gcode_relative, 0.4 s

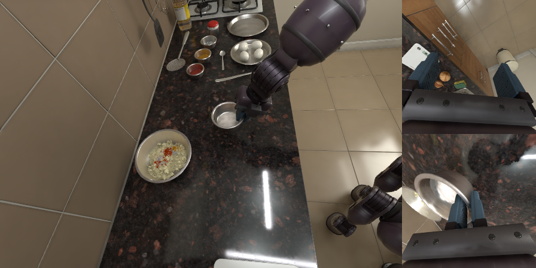R 440 -722 111, 30 -27 -91, -67 62 -41, 11. L 455 -67 360, 0 0 -100, 0 100 0, 94. Camera 708 -462 619, -21 -50 -84, -77 61 -17

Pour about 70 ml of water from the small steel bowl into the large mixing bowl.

T1 G91 G1 X25.3 Y-14.5 Z5.9 A-0.4 B0.1 C2.3 S0.0
T2 G91 G1 X0.1 Y0.0 Z0.0
